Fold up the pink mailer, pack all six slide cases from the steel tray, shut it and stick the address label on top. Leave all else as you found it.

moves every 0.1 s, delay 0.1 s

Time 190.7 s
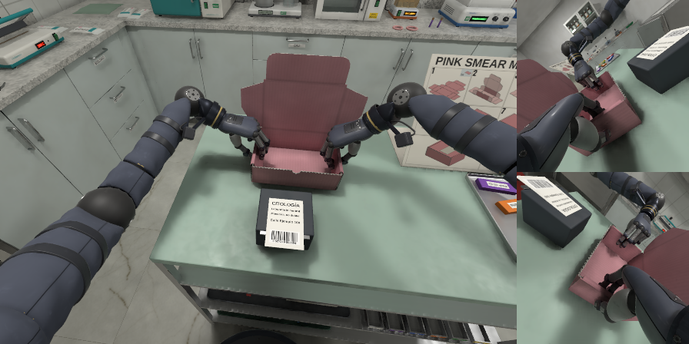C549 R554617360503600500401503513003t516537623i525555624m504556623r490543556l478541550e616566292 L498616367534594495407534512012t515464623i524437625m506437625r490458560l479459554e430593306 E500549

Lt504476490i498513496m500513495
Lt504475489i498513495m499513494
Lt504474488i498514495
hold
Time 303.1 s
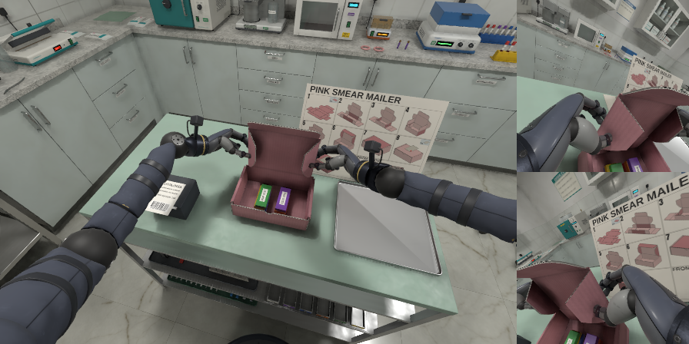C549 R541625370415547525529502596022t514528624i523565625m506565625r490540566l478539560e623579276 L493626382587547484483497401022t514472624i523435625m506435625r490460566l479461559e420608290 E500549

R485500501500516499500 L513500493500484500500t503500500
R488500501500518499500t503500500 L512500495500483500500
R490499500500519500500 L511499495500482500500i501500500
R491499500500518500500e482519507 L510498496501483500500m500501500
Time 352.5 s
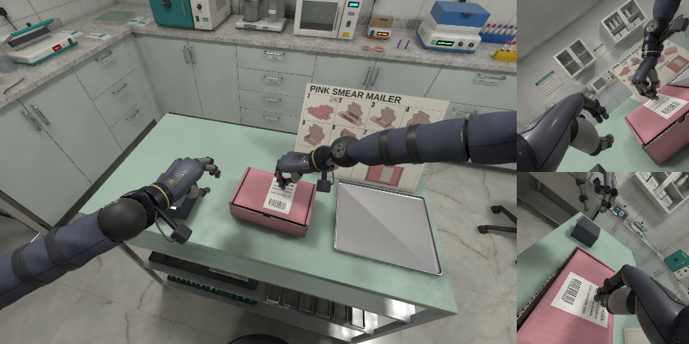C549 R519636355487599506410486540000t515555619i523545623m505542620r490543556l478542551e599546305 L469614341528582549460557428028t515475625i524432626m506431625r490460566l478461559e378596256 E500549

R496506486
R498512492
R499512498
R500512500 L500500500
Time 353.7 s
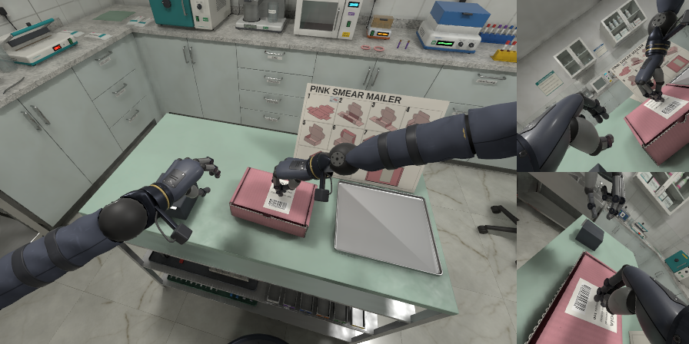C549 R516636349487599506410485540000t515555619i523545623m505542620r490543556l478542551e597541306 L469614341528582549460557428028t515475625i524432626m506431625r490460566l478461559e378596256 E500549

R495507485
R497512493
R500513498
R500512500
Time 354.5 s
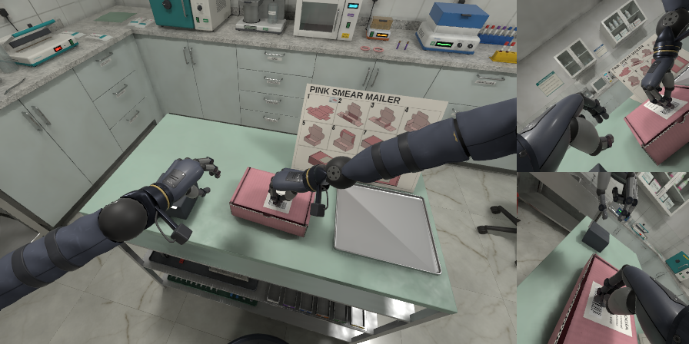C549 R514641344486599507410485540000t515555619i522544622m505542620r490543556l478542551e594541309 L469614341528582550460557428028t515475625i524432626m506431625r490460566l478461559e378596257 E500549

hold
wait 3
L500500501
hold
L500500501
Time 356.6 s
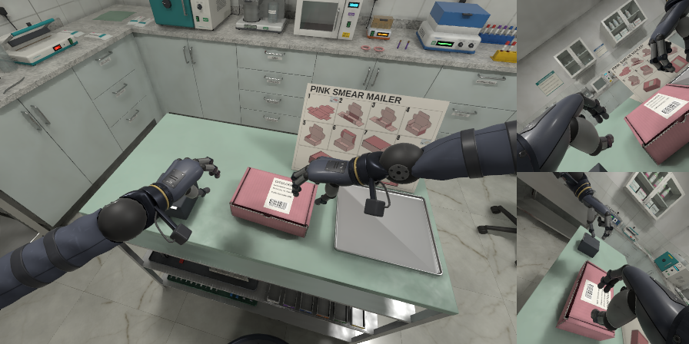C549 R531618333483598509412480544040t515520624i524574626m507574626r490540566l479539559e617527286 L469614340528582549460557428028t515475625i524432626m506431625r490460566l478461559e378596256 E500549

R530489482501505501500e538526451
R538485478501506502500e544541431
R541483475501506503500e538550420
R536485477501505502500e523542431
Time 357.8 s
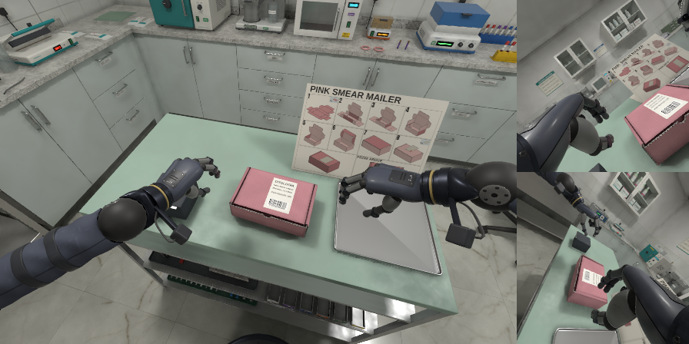C549 R554608320479597514420475555041t515519624i524575626m507575626r490540566l479539559e639550246 L469614340528582550460557428028t515475625i524432626m506431625r490460566l478461559e378596256 E500549

hold
R500500500
hold
hold
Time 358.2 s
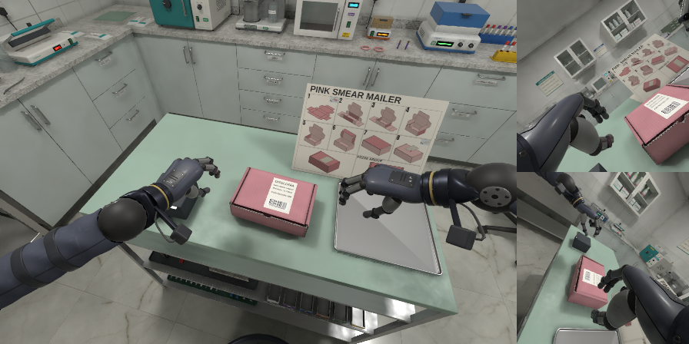C549 R554608319479597514420475555041t515519624i524575626m507575626r490540566l479539559e639550246 L469614340528582550460557428028t515475625i524432626m506431625r490460566l478461559e378596256 E500549

hold
hold
hold
hold
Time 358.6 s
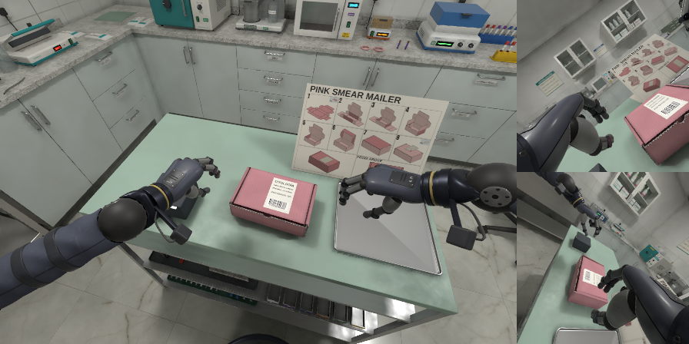C549 R554608319479597514420475555041t515519624i524575626m507575626r490540566l479539559e639550246 L469614340528582550460557428028t515475625i524432626m506431625r490460566l478461559e378596256 E500549

hold
hold
hold
hold
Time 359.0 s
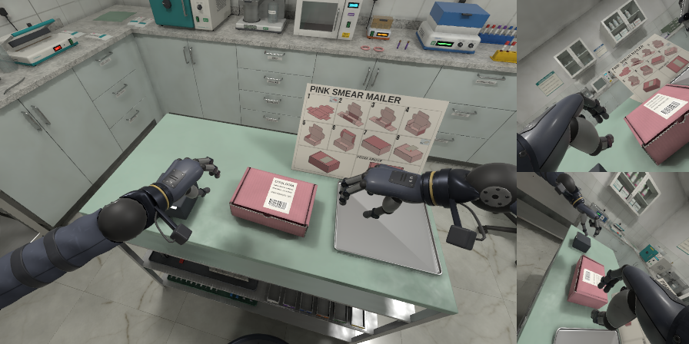C549 R554608319479597514420475555041t515519624i524575626m507575626r490540566l479539559e639550246 L469614340528582550460557428028t515475625i524432626m506431625r490460566l478461559e378596256 E500549

hold
hold
hold
hold
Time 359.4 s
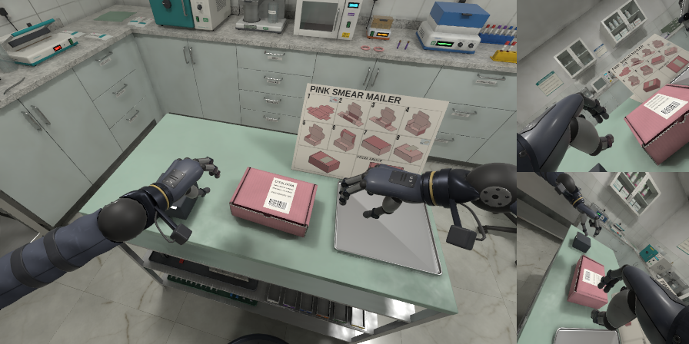C549 R554608319479597514420475555041t515519624i524575626m507575626r490540566l479539559e639550246 L469614340528582550460557428028t515475625i524432626m506431625r490460566l478461559e378596256 E500549

done
